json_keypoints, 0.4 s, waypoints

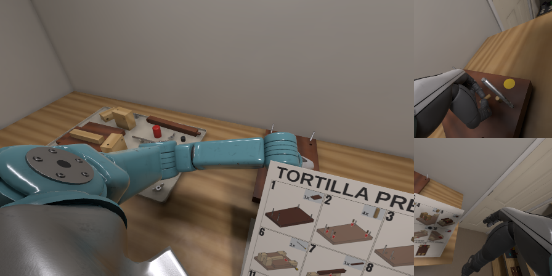R 421 -278 383, 0 0 -100, 100 0 0, 96, tips 15 -12 123, 21 106 124, 4 106 125. L 542 158 24, 3 -7 -100, -100 0 -3, 0, tips 18 -36 106, 19 -53 108, 7 -44 64. Base. Head 50 40. Camera 129 65 497, 49 58 -65, 76 -65 0
{"right": {"points": [420.5, -278.4, 502.9, 362.5, -278.4, 382.9, 478.5, -278.4, 382.9], "thumb": [15.1, -11.9, 123.1], "index": [21.2, 105.7, 124.2], "middle": [4.1, 106.2, 125.3]}, "left": {"points": [537.5, 166.0, 143.7, 531.6, 157.9, 23.7, 551.6, 157.9, 24.4], "thumb": [17.6, -35.8, 105.8], "index": [18.9, -53.1, 107.9], "middle": [6.6, -43.8, 64.1]}, "base": [0.0, 0.0, 0.000], "head": [0.866, 0.704]}

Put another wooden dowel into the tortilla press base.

{"right": {"points": [420.3, -278.0, 504.1, 362.3, -278.0, 384.1, 478.3, -278.0, 384.1], "thumb": [15.0, -11.9, 123.1], "index": [21.2, 105.6, 124.3], "middle": [4.0, 106.1, 125.3]}, "left": {"points": [537.5, 166.0, 151.7, 531.6, 157.9, 31.7, 551.6, 157.9, 32.4], "thumb": [18.0, -39.7, 104.4], "index": [19.7, -49.5, 106.0], "middle": [6.6, -44.8, 63.1]}}
